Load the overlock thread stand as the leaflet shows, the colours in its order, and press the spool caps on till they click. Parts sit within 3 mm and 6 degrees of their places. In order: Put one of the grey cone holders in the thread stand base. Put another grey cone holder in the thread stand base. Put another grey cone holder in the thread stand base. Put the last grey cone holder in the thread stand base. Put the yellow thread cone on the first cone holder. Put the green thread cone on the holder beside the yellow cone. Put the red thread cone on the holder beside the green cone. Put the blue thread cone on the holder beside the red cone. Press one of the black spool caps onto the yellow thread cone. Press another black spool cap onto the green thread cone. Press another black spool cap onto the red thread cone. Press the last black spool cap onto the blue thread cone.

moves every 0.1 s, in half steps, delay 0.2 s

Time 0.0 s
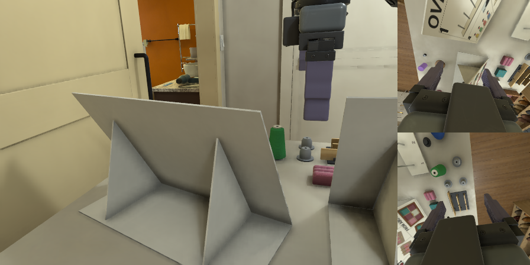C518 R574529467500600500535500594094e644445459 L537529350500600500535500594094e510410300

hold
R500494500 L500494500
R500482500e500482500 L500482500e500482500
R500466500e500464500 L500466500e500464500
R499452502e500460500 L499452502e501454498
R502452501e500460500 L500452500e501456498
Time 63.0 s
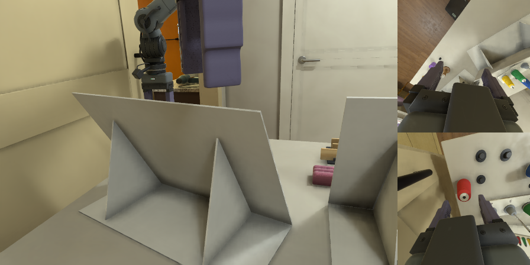C518 R461561489500600500593500464068e516451459 L498512319500600500479500598094e502393263

R503534499
R503552497
R500560500
R500550500502500501500
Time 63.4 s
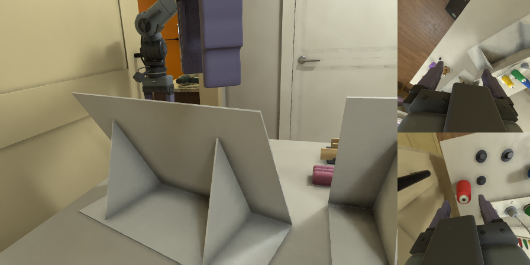C518 R461563489500600500593500464068e514454457 L498512319500600500479500598094e502393263

R497534501
R500516504e488510486
hold
hold
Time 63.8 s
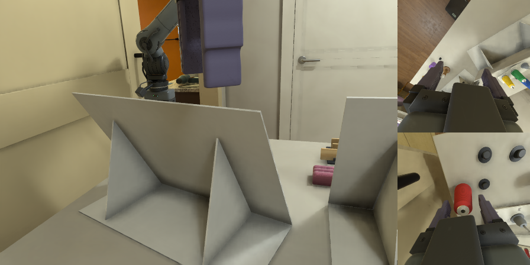C518 R461575489500600500593500464068e508462449 L498512319500600500479500598094e502393263

hold
R500500500500500500460
R500500500500500500460
R500500500500500500460
hold
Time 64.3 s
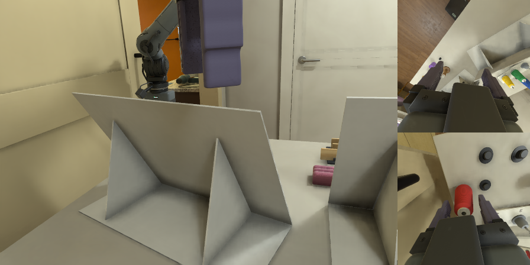C518 R461576489500600500593500464068e508462449 L498512319500600500479500598094e502393263

R500500500500500500460
R500500500500500500460
R500500500500500500490
R500500500500500500490
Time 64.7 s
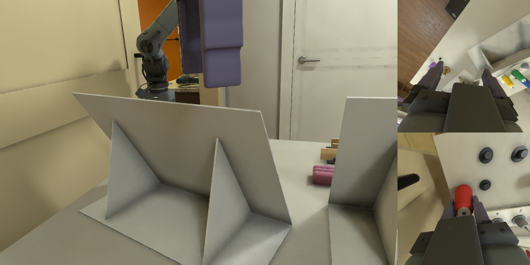C518 R461576489500600500593500464042e508462449 L498512319500600500479500598094e502393263

R500498500500500500490
R502486496
R506470492
R516456478e541436558
R525448461
R535446443
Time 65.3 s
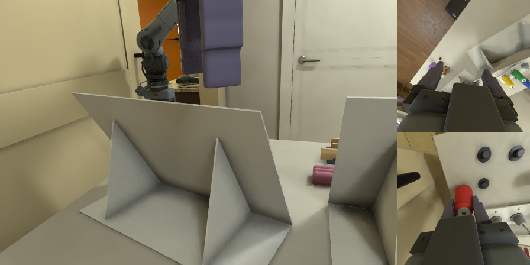C518 R462574488500600501593500464042e511457453 L498512319500600500479500598094e502393263

R540446430
R543446423
R546448422
R546448422
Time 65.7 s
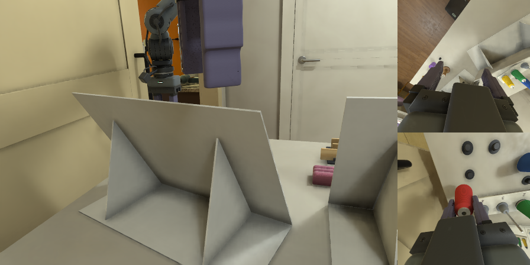C518 R468563478499600501593501464042e524441465 L498512319500600500479500598094e502393263

R546448422
R546448422
R546448422
R544452425
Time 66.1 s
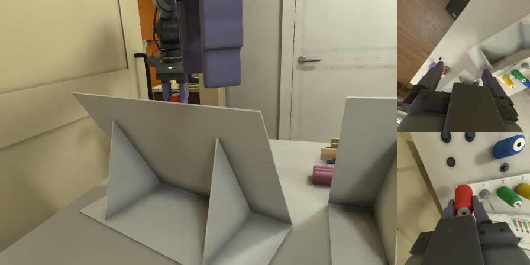C518 R478551461499600501593501464042e533429470 L498512319500600500479500598094e502393263

R541460428
R531482446
R518506466
R509514484
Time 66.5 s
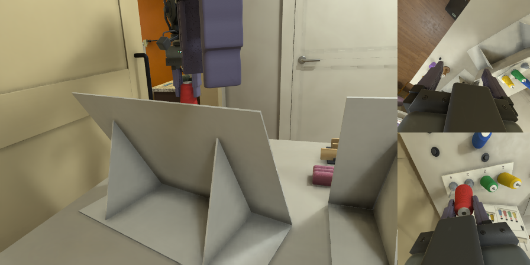C518 R488540444499600501593501464042e539422471 L498512319500600500479500598094e502393263

hold
R500500500
hold
R500500500
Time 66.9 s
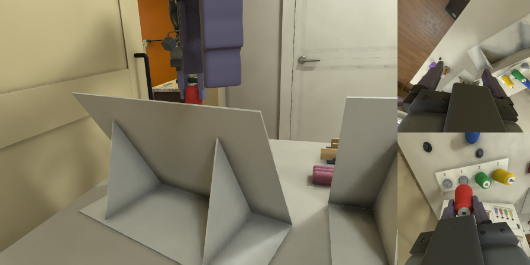C518 R491540438500600500593500464042e538423471 L498512319500600500479500598094e502393263

R500508500
R499516502
R499536502
R500556500
R501570498
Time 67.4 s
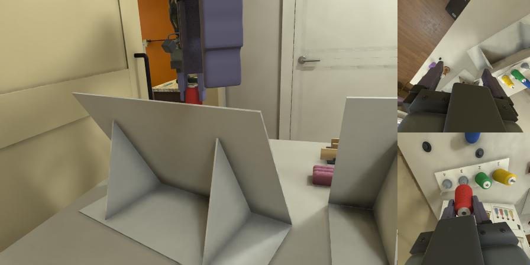C518 R491542438500600500593500464042e537424471 L498512319500600500479500598094e502393263

R498574499
R500566500
R500550500
R501536503
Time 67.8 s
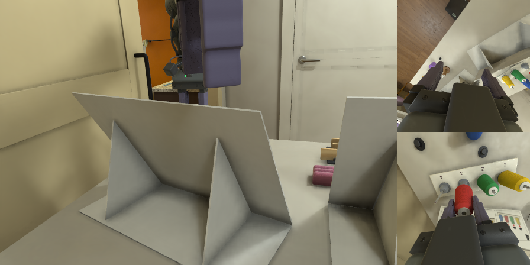C518 R491556438500600500593500464042e532433469 L498512319500600500479500598094e502393263

R500528500
R500524500
R500522500
R500522500
